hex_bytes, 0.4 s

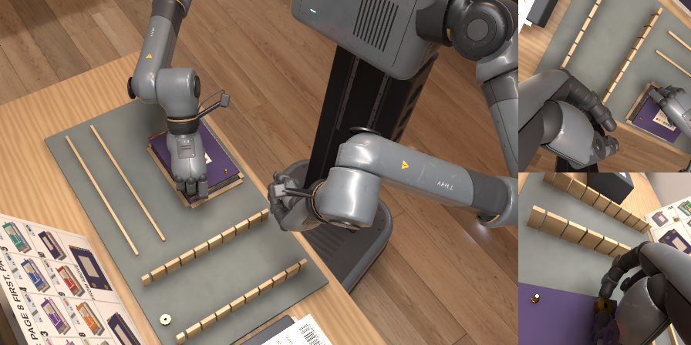R -65 1044 659, 0 100 -2, 15 -2 -99, 6, tips 17 29 108, 25 58 109, 6 45 63, -14 42 57. L 86 834 537, -30 36 88, 6 -92 39, 5, tips 17 -36 124, 24 -58 124, 6 -58 124, -14 -58 121. Camera 1091, 5 83 56, 100 -6 0

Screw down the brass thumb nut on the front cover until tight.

800800800800800800E607F47A681A80186281D800800800800800800800800800800800800F17800800800800800800800800800800800800
